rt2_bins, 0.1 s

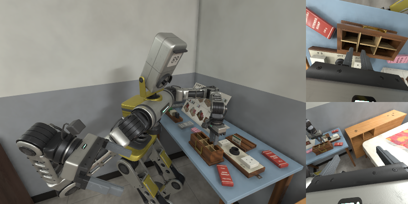R 179 -434 339, 80 38 -46, 46 -88 6, 110. L 359 104 96, 0 0 -100, -67 74 0, 23. Base. Camera 382 -630 628, -44 81 -38, 89 46 -5

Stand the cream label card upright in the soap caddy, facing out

0 128 128 128 128 128 128 0 137 138 132 128 128 102 202 128 128 128
